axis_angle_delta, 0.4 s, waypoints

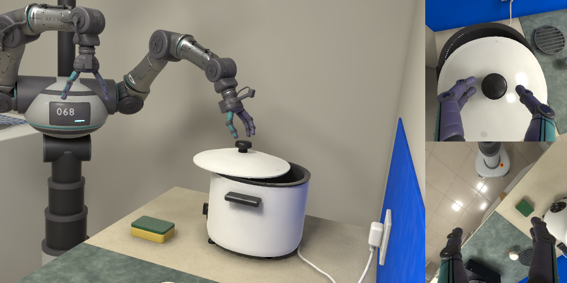R 325 18 337, 0 0 -100, 0 100 0, 83, tips 0 -50 96, 8 49 97, -8 49 97. L 452 379 272, 46 23 -86, 45 -89 0, 50, tips 0 31 96, 8 -30 97, -8 -31 97. Camera 1359 -106 481, -89 40 -22, 39 92 8

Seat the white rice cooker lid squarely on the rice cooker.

right position: 0.0 0.0 0.0
left position: 0.2 0.1 -2.6; gripper: 5.6; thumb: 0.0 0.4 0.0; index: 0.0 -0.3 0.0; middle: 0.0 -0.3 0.0
